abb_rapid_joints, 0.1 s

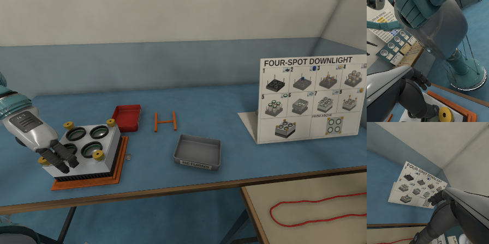R joints 134 41 -79 101 86 -98 59, 538 -181 332, 0 0 -100, 100 -1 0, 96, tips 15 -12 123, 21 106 124, 4 106 125. L joints 104 120 -82 126 131 -91 -80, 249 410 119, 0 0 -100, -3 100 0, 49, tips 12 -15 124, 22 -79 125, 4 -79 125. Torso joints 179. Base. Camera 201 39 438, 67 35 -66, 46 -89 0
T_ROB_R: MoveAbsJ [133.8,41.0,-78.5,101.0,85.5,-97.7,59.5], vmax, fine, tool0;
T_ROB_R: g_MoveTo 96.0;
T_ROB_R: Set_thumb [15.0,-12.0,123.1];
T_ROB_R: Set_index [21.2,105.6,124.2];
T_ROB_R: Set_middle [4.1,106.2,125.3];
T_ROB_L: MoveAbsJ [104.2,119.8,-81.6,125.8,131.4,-90.7,-79.8], vmax, fine, tool0;
T_ROB_L: g_MoveTo 49.1;
T_ROB_L: Set_thumb [11.9,-15.1,124.1];
T_ROB_L: Set_index [21.5,-79.0,125.3];
T_ROB_L: Set_middle [3.7,-79.4,125.0];
Set_torso [178.8];
Set_base [0.0,0.0,0.0];

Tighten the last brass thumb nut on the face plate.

T_ROB_R: MoveAbsJ [134.0,41.0,-78.4,100.9,85.6,-97.9,59.4], vmax, fine, tool0;
T_ROB_R: Set_thumb [15.0,-11.9,123.1];
T_ROB_L: MoveAbsJ [105.5,123.6,-81.9,128.2,131.9,-92.1,-80.3], vmax, fine, tool0;
T_ROB_L: g_MoveTo 47.9;
T_ROB_L: Set_thumb [14.9,-16.1,124.1];
T_ROB_L: Set_index [21.4,-78.6,125.5];
T_ROB_L: Set_middle [3.7,-79.4,124.9];
Set_torso [177.7];
Set_base [-0.2,0.1,0.0];
